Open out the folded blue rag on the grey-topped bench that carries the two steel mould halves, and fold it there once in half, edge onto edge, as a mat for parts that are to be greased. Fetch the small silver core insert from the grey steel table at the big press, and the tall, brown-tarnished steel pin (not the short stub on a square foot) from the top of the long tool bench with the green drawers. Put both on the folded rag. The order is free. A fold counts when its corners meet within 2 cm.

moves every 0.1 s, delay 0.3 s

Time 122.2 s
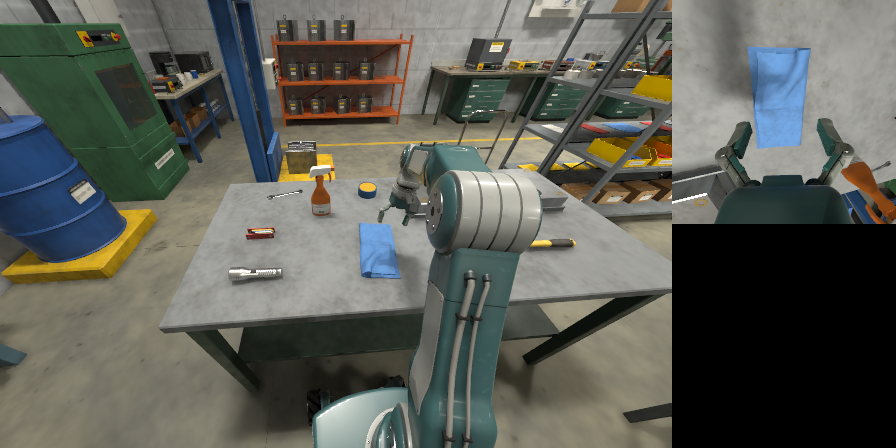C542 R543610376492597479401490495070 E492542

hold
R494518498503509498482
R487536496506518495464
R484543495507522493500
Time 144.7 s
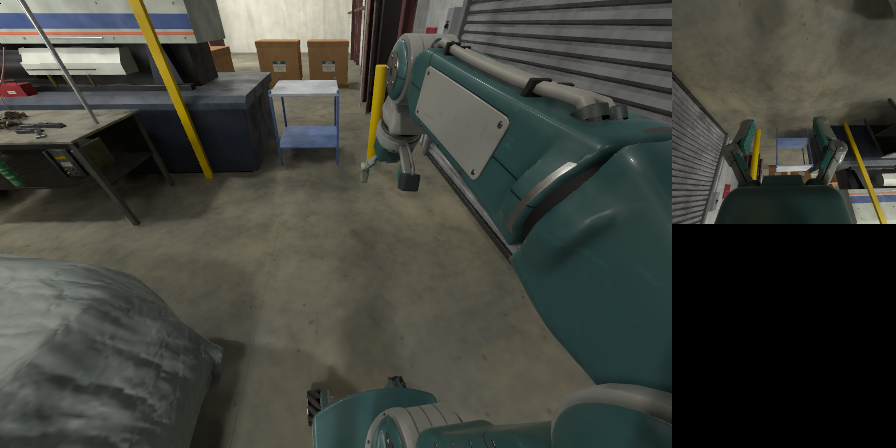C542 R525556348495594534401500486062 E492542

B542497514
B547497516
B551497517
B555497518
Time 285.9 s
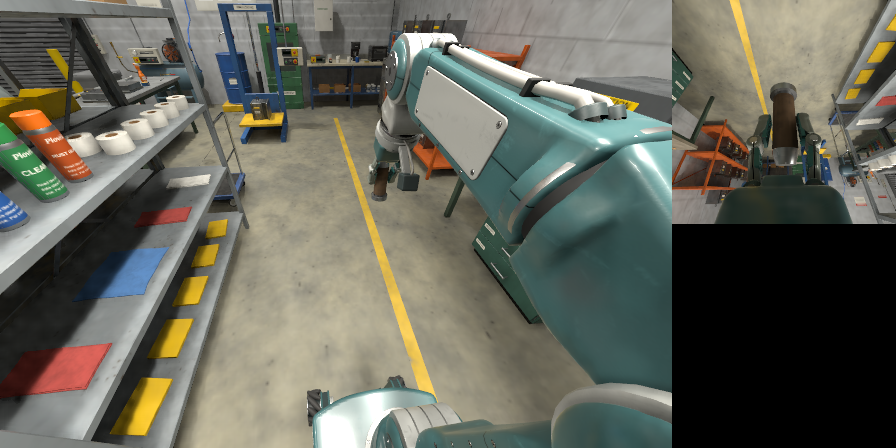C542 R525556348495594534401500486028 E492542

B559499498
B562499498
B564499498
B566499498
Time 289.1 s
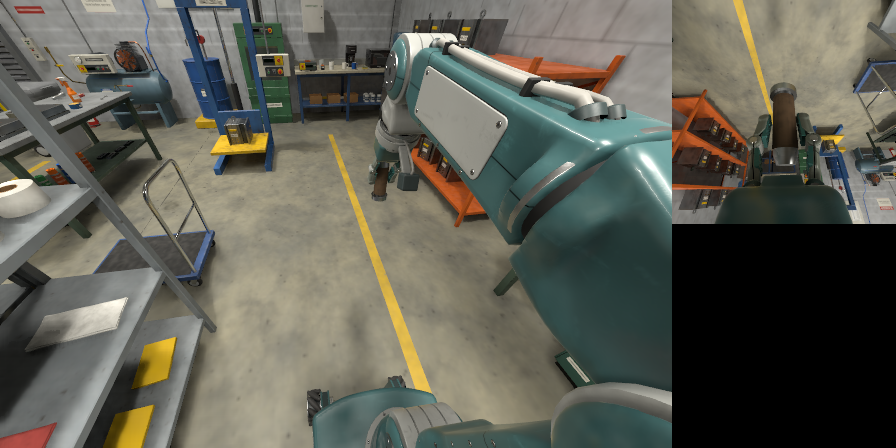C542 R525556348495594534401500486028 E492542

B542500499
B538500499
B535499499
B532499499
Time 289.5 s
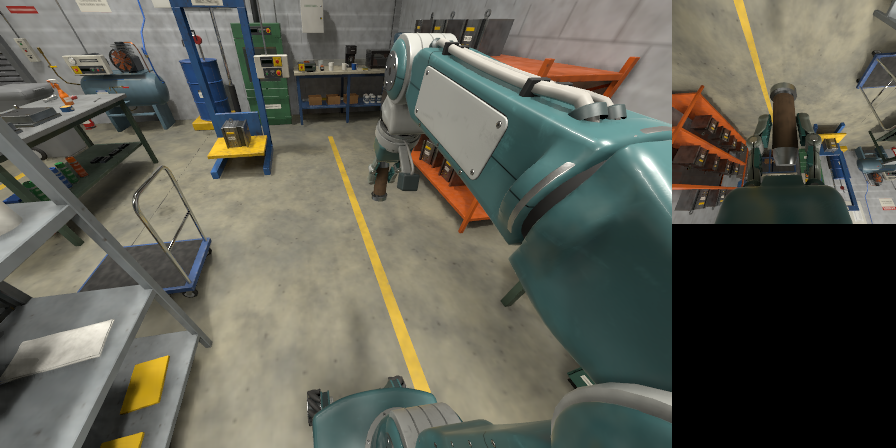C542 R525556348495594534401500486028 E492542

B528499499
B524500499
B519500500
B516500500
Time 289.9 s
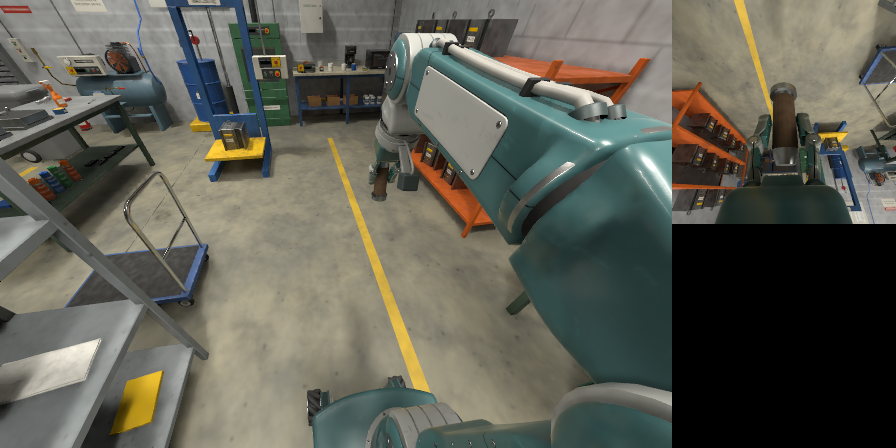C542 R525556348495594534401500486028 E492542

B512500500
B508500499
hold
hold
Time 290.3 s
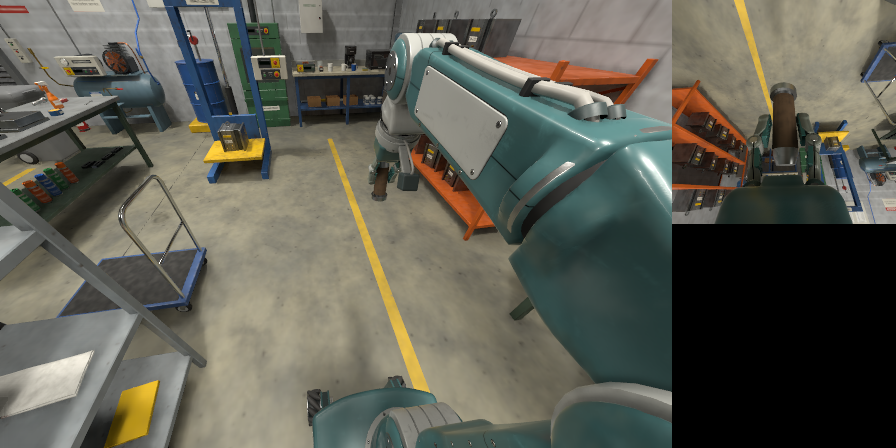C542 R525556348495594534401500486028 E492542

hold
hold
hold
B503500500
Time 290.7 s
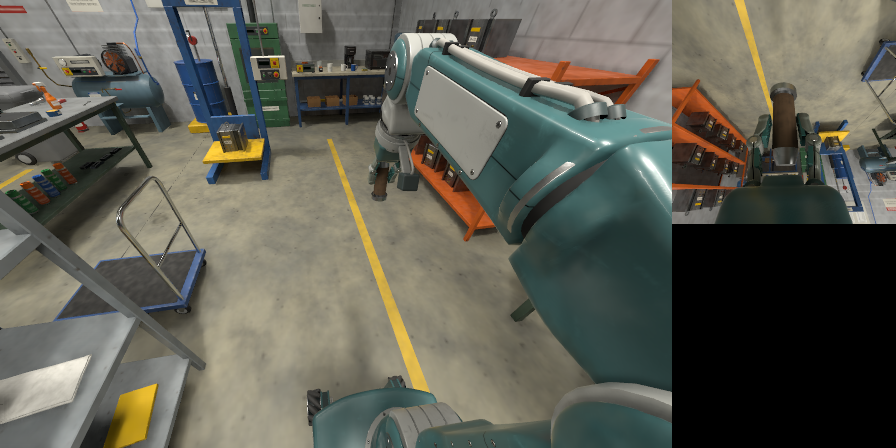C542 R525556348495594534401500486028 E492542

B507501501
B512501502
B517502503
B521502503
B525503504
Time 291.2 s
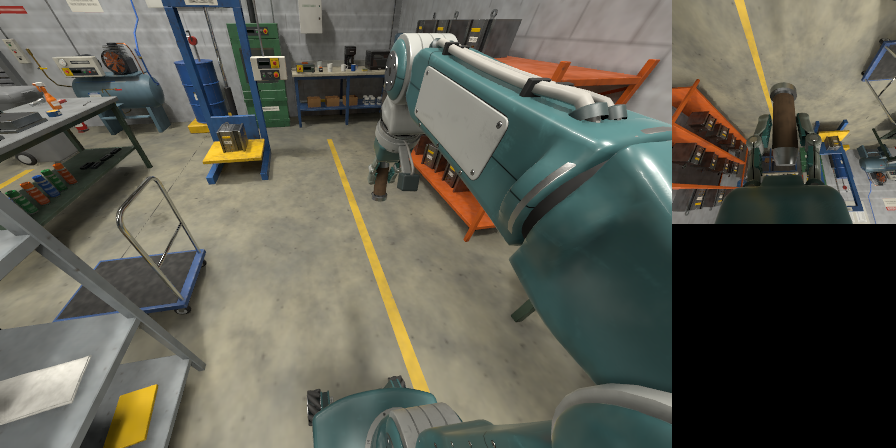C542 R525556348495594534401500486028 E492542

B529503504
B534503505
B538504506
B541504507
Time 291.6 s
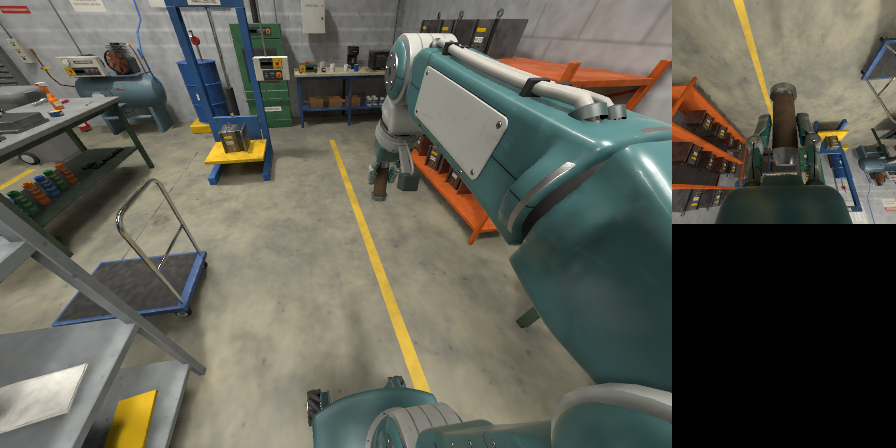C542 R525556348495594534401500486028 E492542

B545505507
B549505507
B552505508
B555506508
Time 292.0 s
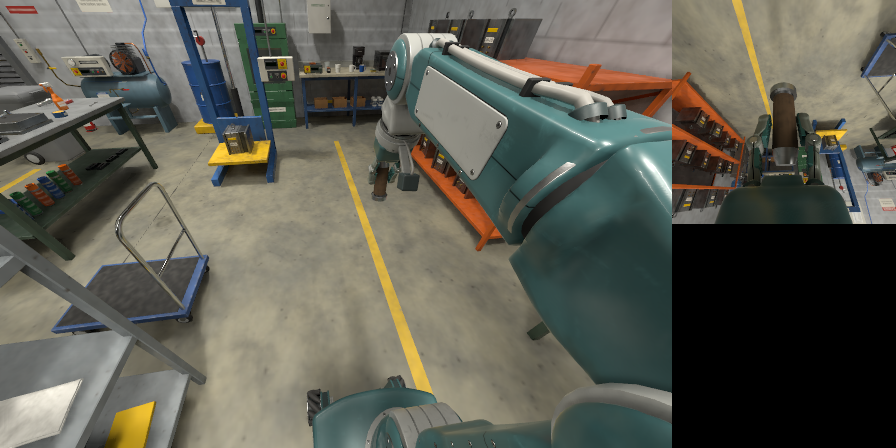C542 R525556348495594534401500486028 E492542

B558506509
B561507509
B564507510
B566507510
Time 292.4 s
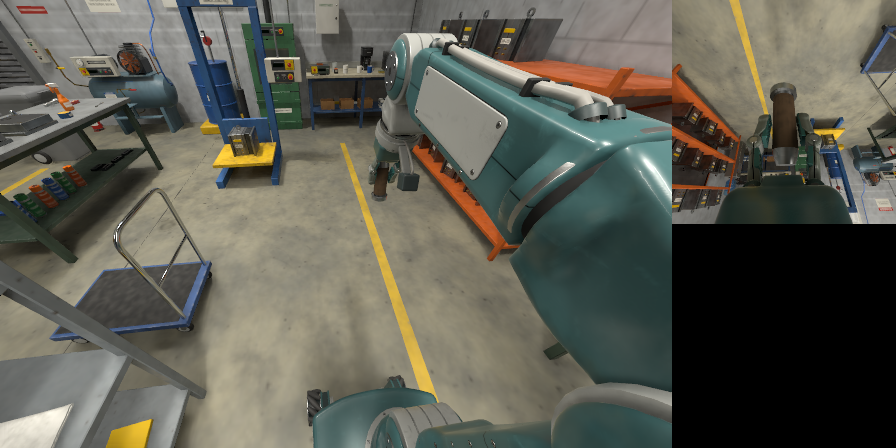C542 R525556348495594534401500486028 E492542

B568507510
B570507511
B572508511
B573508511
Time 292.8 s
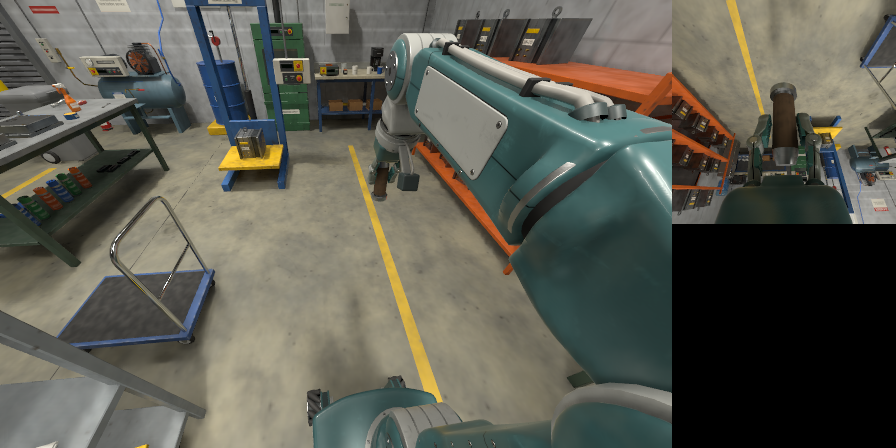C542 R525556348495594534401500486028 E492542

B574508511
B576508512
B576508512
B576508512
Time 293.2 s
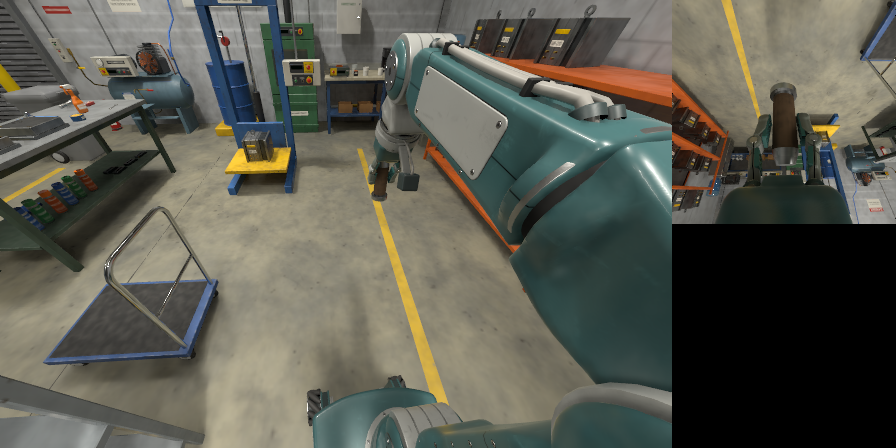C542 R525556348495594534401500486028 E492542

B576509512
B576509511
B576508511
B574508511
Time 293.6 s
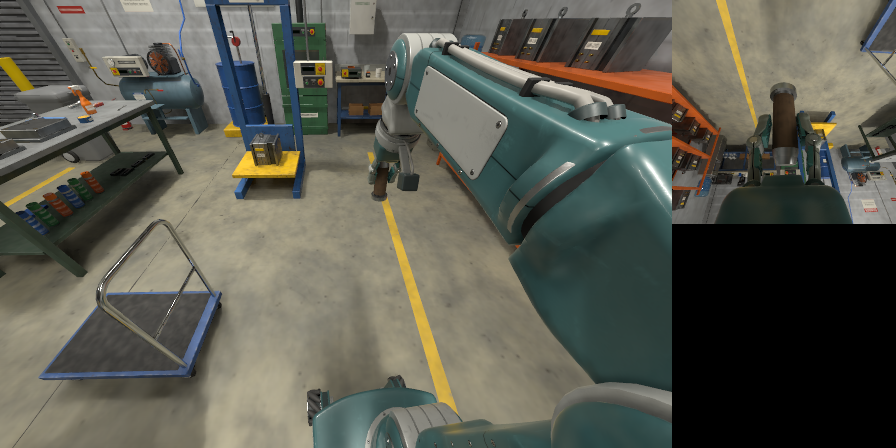C542 R525556348495594534401500486028 E492542

B573508512
B572508511
B571507511
B570507511
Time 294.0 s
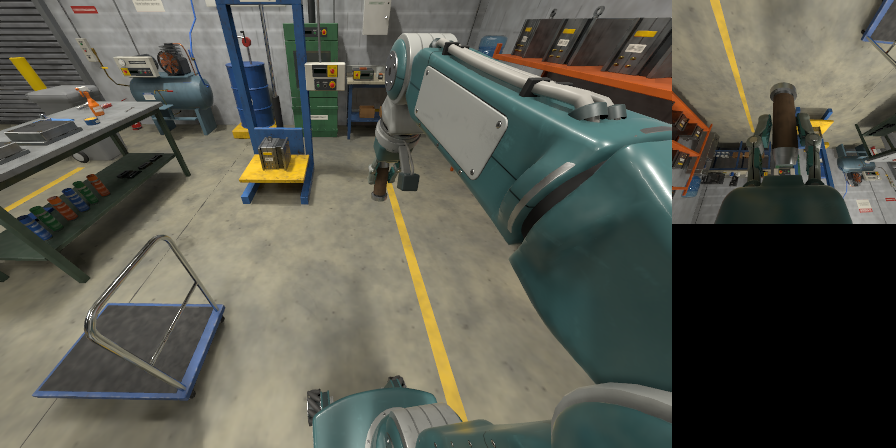C542 R525556348495594534401500486028 E492542

B567507510
B565507510
B562507510
B560507509
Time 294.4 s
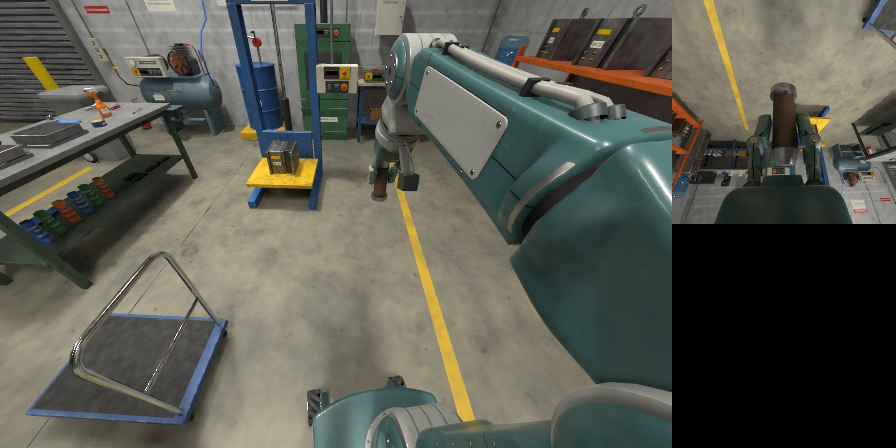C542 R525556348495594534401500486028 E492542

B557506508
B553505508
B549505508
B546505507
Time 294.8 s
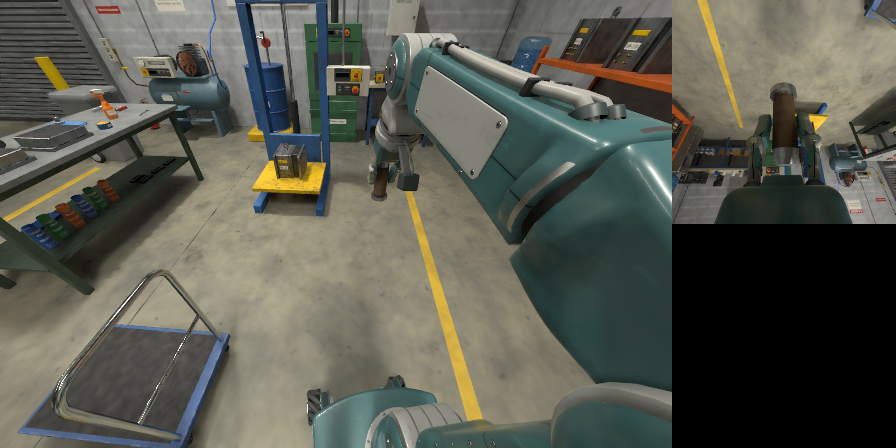C542 R525556348495594534401500486028 E492542

B543505506
B539504506
B535503506
B531503505
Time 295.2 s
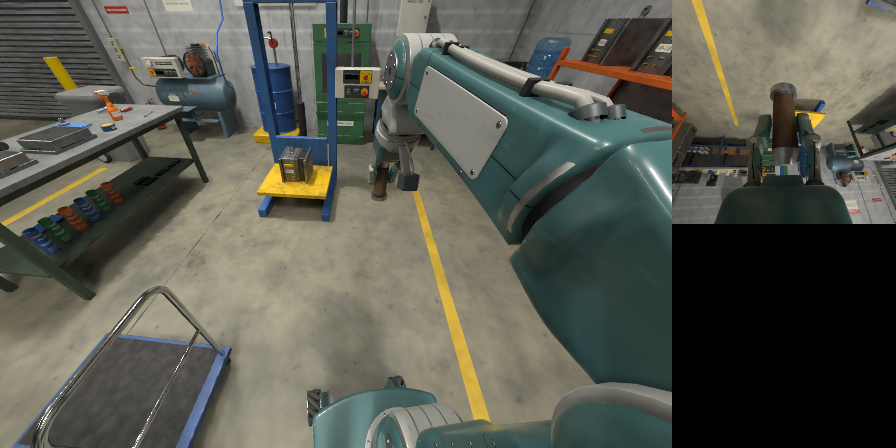C542 R525556348495594534401500486028 E492542

B527503504
B523502503
B518502503
B513501502
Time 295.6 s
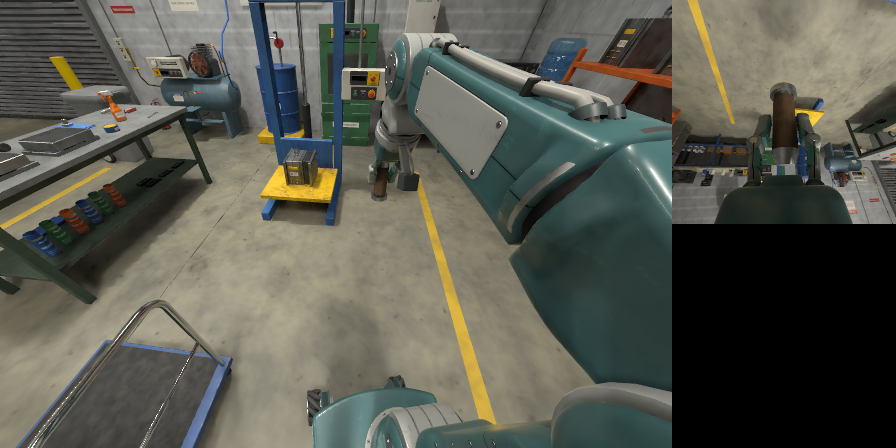C542 R525556348495594534401500486028 E492542

B509501501
hold
B502500501
B504499502
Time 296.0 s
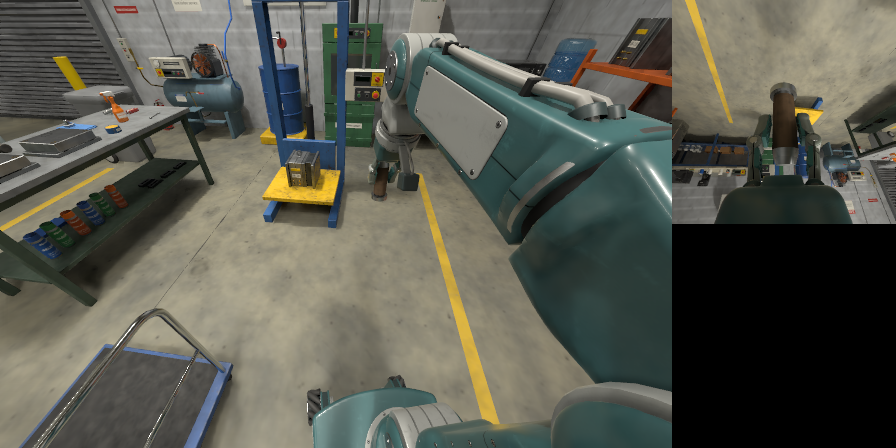C542 R525556348495594534401500486028 E492542

B508498504
B512498506
B516497509
B520496511
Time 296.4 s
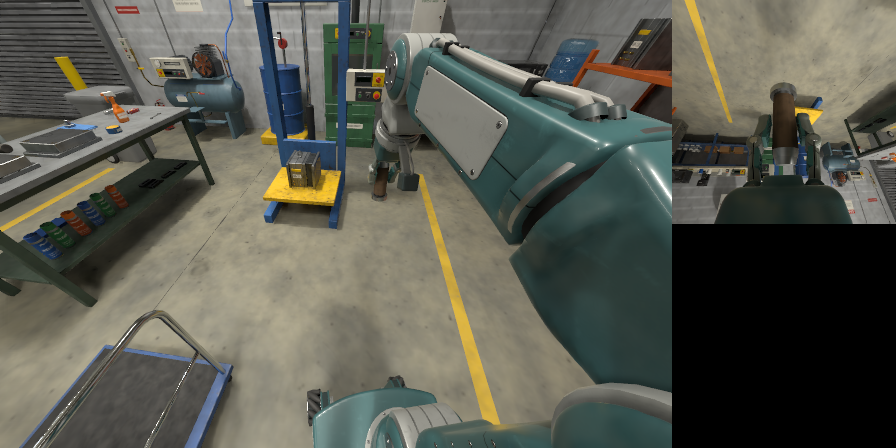C542 R525556348495594534401500486028 E492542

B524495512
B527494514
B531494516
B534494518
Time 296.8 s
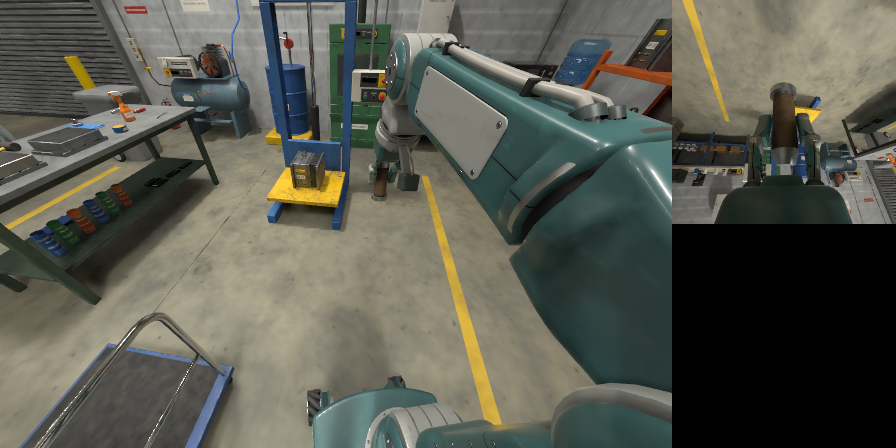C542 R525556348495594534401500486028 E492542

B538493520
B542492522
B545491523
B548491525
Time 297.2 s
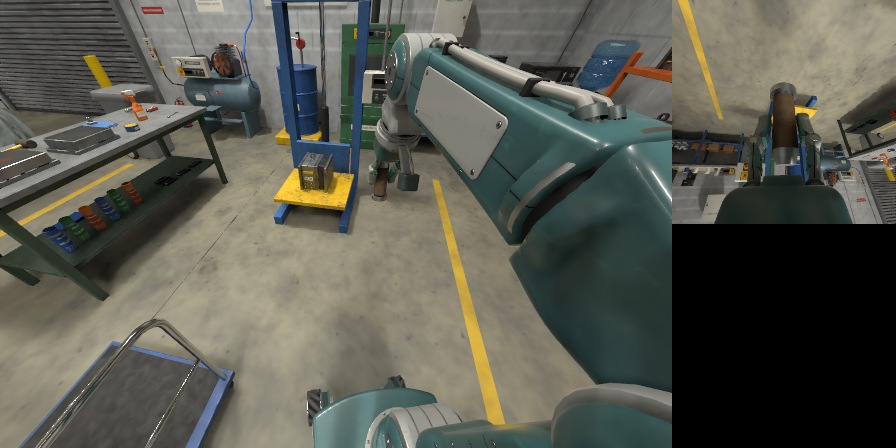C542 R525556348495594534401500486028 E492542

B551491527
B554490529
B557490530
B559489531
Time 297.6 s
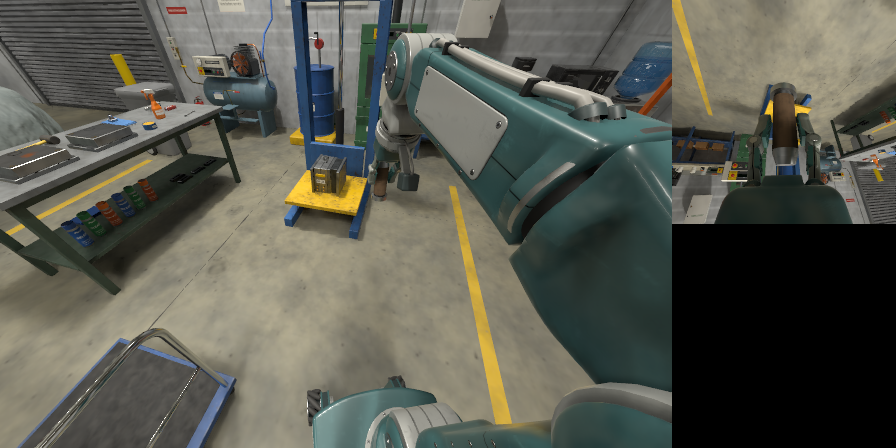C542 R525556348495594534401500486028 E492542

B561489532
B564488533
B566488534
B568488535
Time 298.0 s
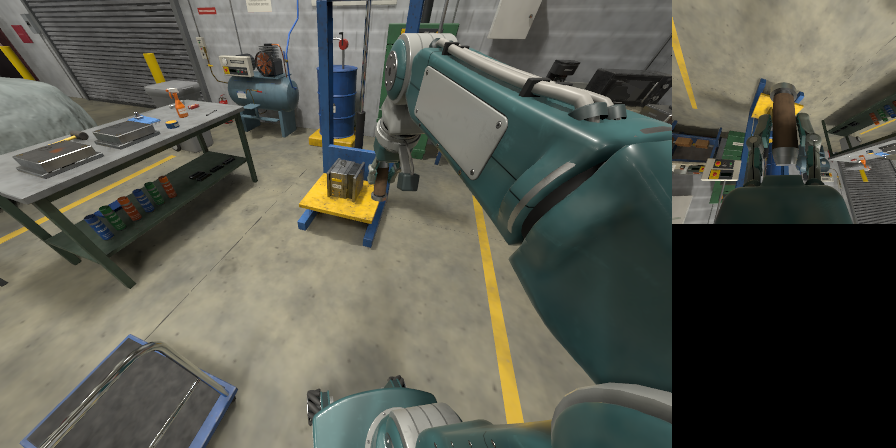C542 R525556348495594534401500486028 E492542

B569488537
B571488538
B572487538
B574487538
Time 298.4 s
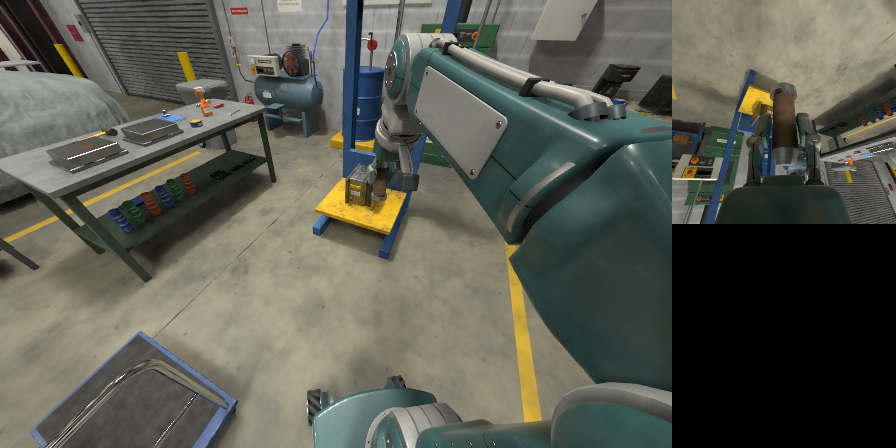C542 R525556348495594534401500486028 E492542

B575487539
B576487539
B576487540
B576487540
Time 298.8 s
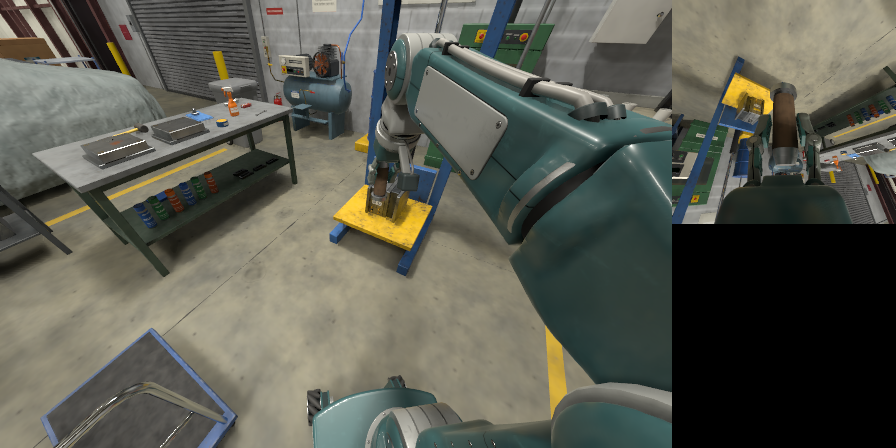C542 R525556348495594534401500486028 E492542

B575487540
B575487539
B576487539
B576487539
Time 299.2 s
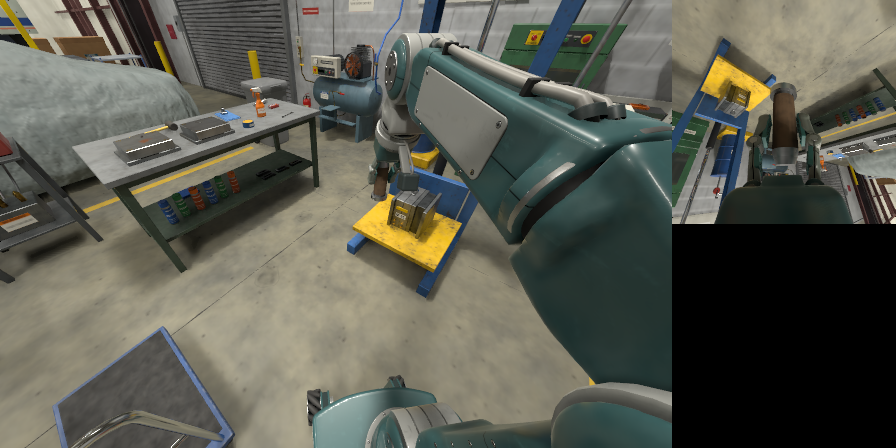C542 R525556348495594534401500486028 E492542

B574487539
B573487539
B572487538
B571487537
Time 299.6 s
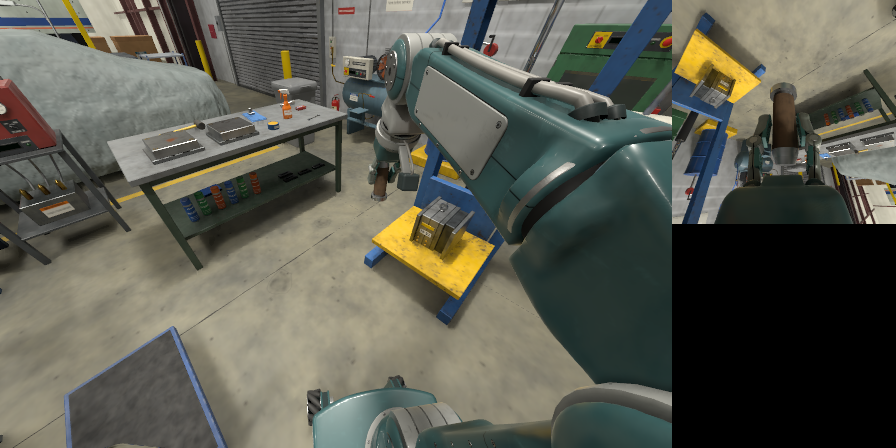C542 R525556348495594534401500486028 E492542

B569488536
B567488535
B565488534
B564489534
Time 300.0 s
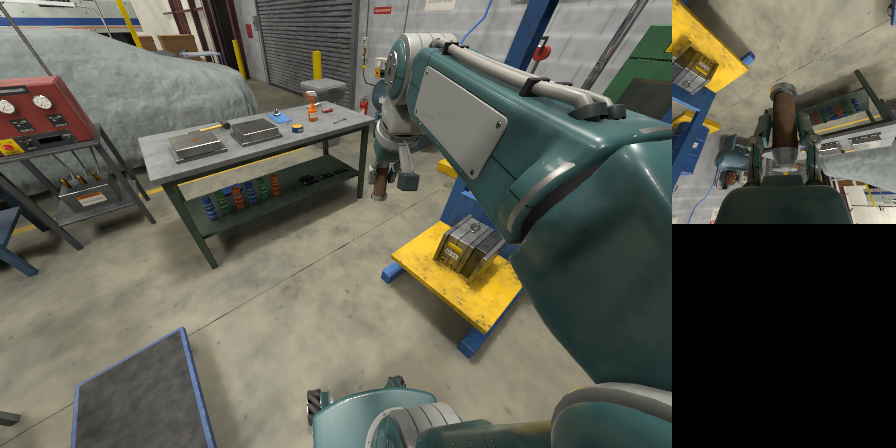C542 R525556348495594534401500486028 E492542

B562489533
B559489531
B556489529
B553490527
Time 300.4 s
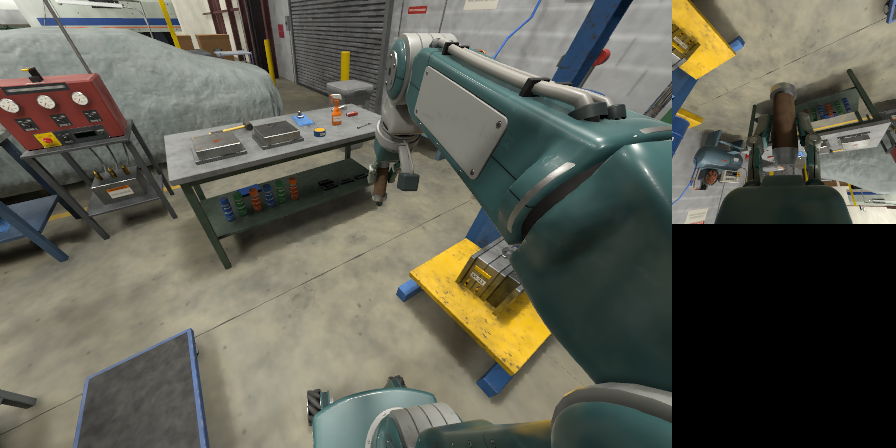C542 R525556348495594534401500486028 E492542

B550491526
B547492525
B544492523
B541492522
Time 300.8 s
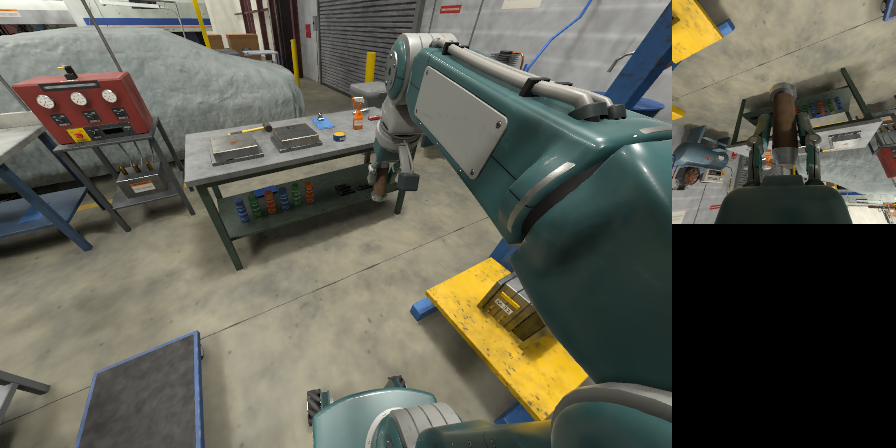C542 R525556348495594534401500486028 E492542

B537492520
B534493518
B530494516
B526495514
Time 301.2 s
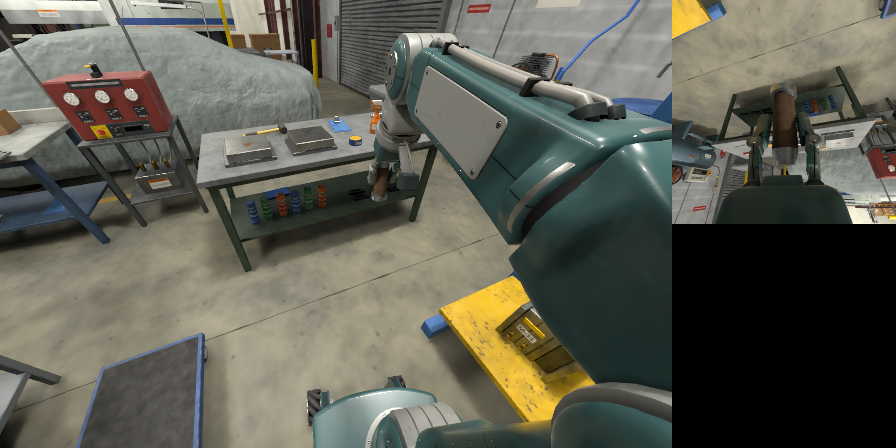C542 R525556348495594534401500486028 E492542

B523496512
B519496510
B515497508
B511498505
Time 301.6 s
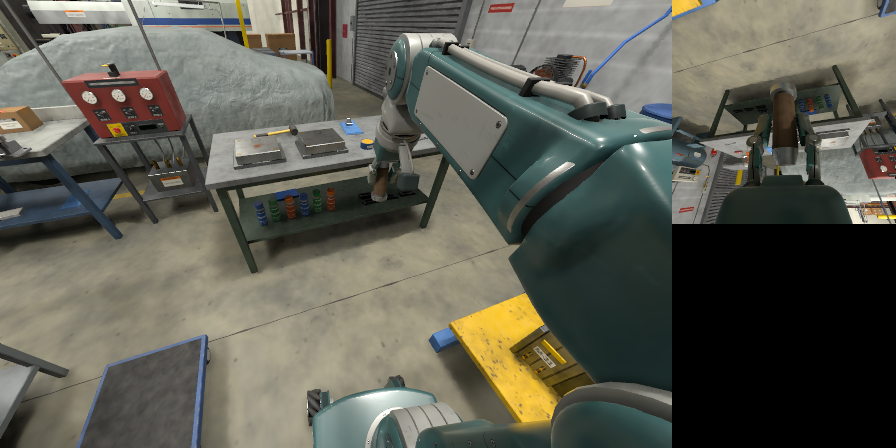C542 R525556348495594534401500486028 E492542

B507499503
hold
B505500499
B513502495
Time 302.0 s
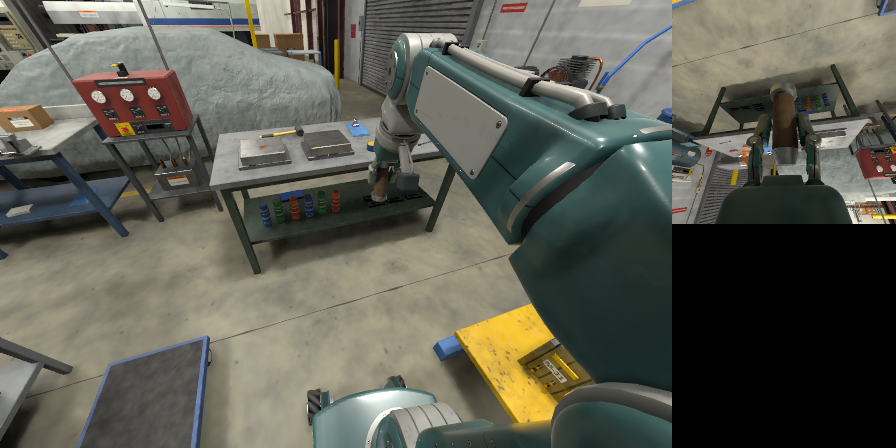C542 R525556348495594534401500486028 E492542

B524505491
B535508487
B544509483
B552510480
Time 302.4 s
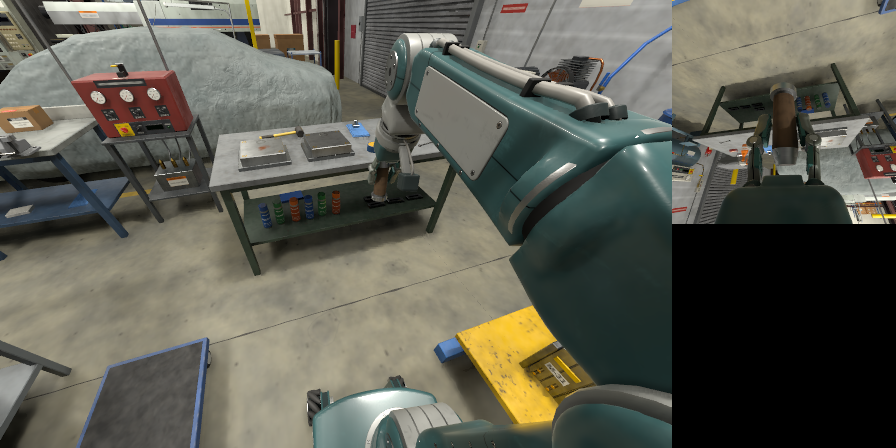C542 R525556348495594534401500486028 E492542

B558511478
B563512476
B566513474
B567513474
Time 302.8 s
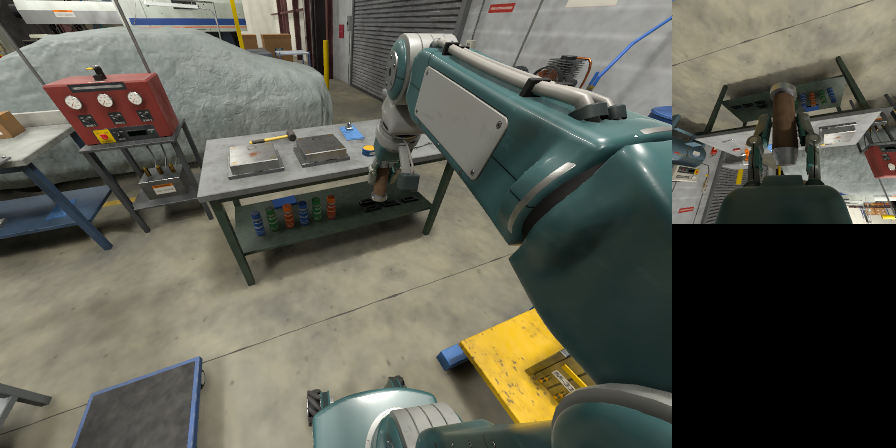C542 R525556348495594534401500486028 E492542

B566513474
B562512475
B558511477
B552510480
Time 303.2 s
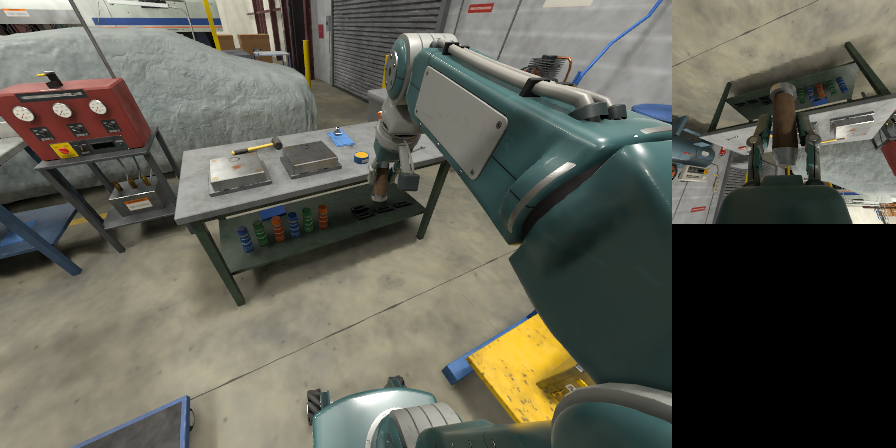C542 R525556348495594534401500486028 E492542

B544509483
B534507487
B524505491
B514503494
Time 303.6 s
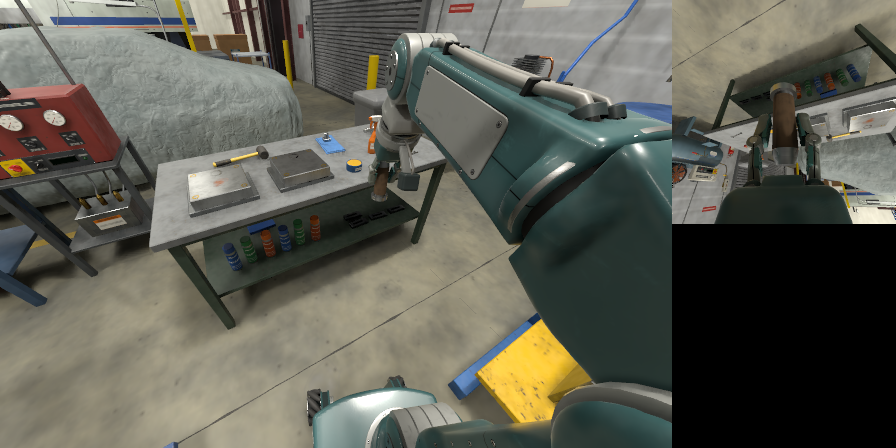C542 R526556348495594534401500486028 E492542

hold
hold
hold
hold
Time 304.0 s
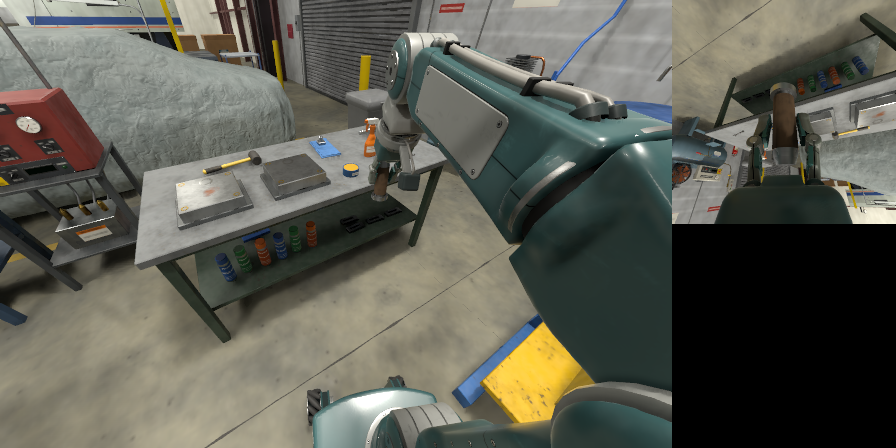C542 R526556348495594534401500486028 E492542

hold
B501500500
B506499500
B514499501
B522498502
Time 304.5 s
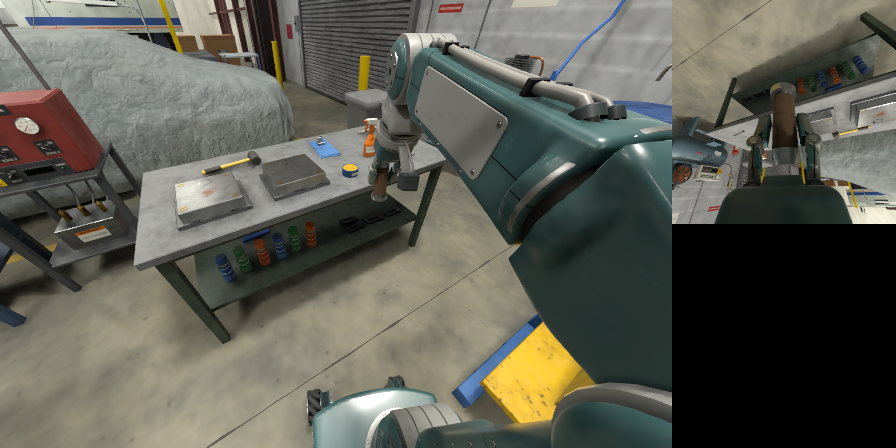C542 R525556348495594534401500486028 E492542

B529498503
B536497503
B542496504
B548496505
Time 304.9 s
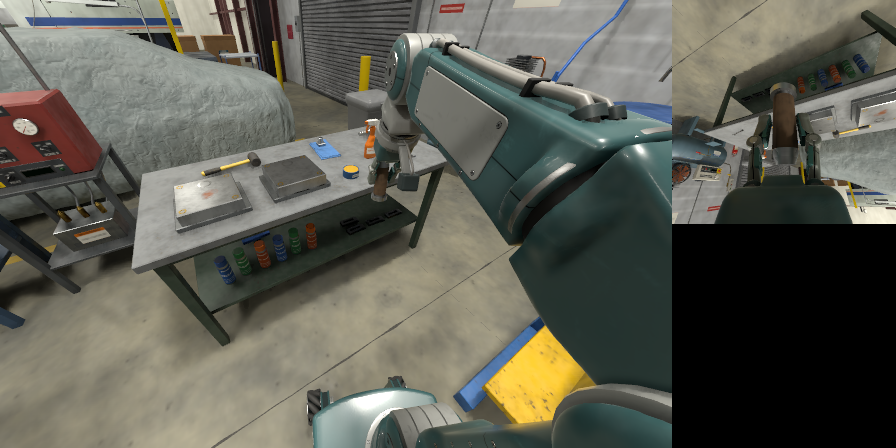C542 R525556348495594534401500486028 E492542

B553495505
B559495505
B563495505
B567495506
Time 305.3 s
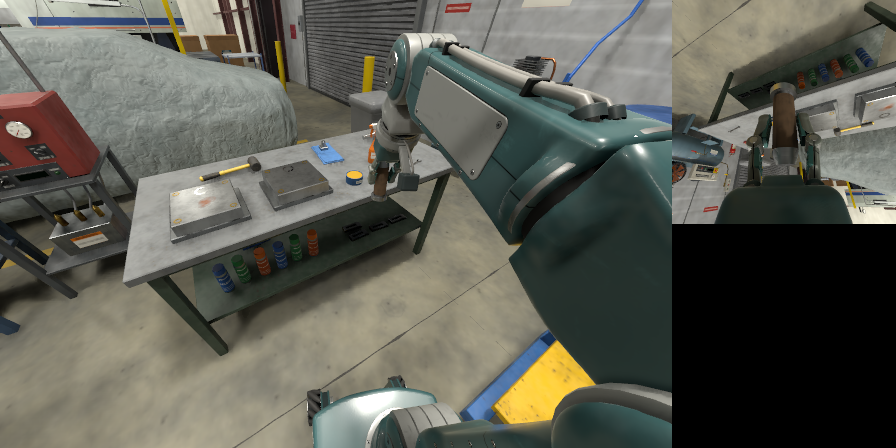C542 R525556348495594534401500486028 E492542

B569495506
B571494506
B572494507
B573494507
